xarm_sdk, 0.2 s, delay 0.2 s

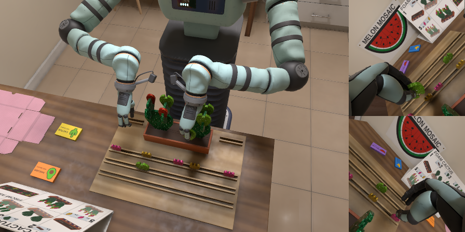R 483 -138 202, -5 -1 -100, 100 -3 -4, 20, tips 12 23 104, 18 56 105, 4 55 105. L 494 64 226, -10 0 -99, -99 2 10, 5, tips 12 -30 104, 17 -47 105, 3 -49 105. Base. Camera 899 179 934, -53 -20 -83, -27 96 -6
right.set_servo_cartesian([482.7, -138.1, 201.6, -177.4, 0.7, 88.1])
right.set_gripper_position(211)
right.move_thumb(12.3, 23.1, 104.0)
right.move_index(18.1, 55.9, 105.1)
right.move_middle(3.6, 55.5, 104.6)
left.set_servo_cartesian([494.0, 64.3, 225.8, 174.2, -0.1, -91.3])
left.set_gripper_position(53)
left.move_thumb(12.4, -30.2, 104.2)
left.move_index(17.3, -46.8, 105.3)
left.move_middle(3.4, -48.7, 105.1)
base.move(0.0, 0.0, 0.0)

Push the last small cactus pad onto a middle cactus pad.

right.set_servo_cartesian([556.5, -101.2, 138.1, -173.6, 0.0, 89.4])
right.set_gripper_position(210)
right.move_thumb(12.4, 22.8, 104.0)
right.move_index(18.1, 56.0, 105.1)
right.move_middle(3.7, 55.6, 104.6)
left.set_servo_cartesian([446.9, 48.7, 263.9, 176.6, -0.1, -91.9])
left.set_gripper_position(0)
left.move_thumb(12.8, -32.1, 103.5)
left.move_index(17.2, -44.4, 104.5)
left.move_middle(3.4, -48.1, 104.9)
base.move(0.1, 0.1, 0.0)
